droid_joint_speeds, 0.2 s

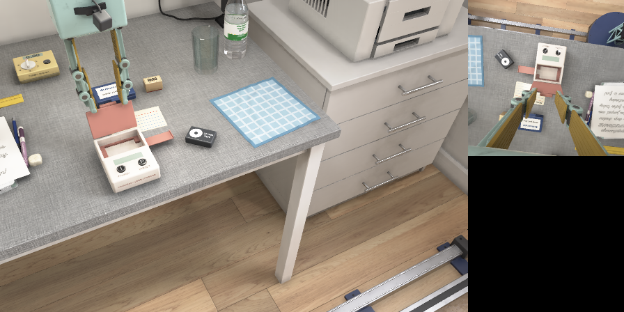R joints -39 45 108 0 27 -50, 608 467 874, 0 0 -100, -100 1 0, 52. Torso joints 155. Camera 486 -282 1439, 35 60 -72, 88 -47 3

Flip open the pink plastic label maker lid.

[0.11, -0.08, -0.03, 0.01, 0.11, 0.02, 0.59, 0.000]
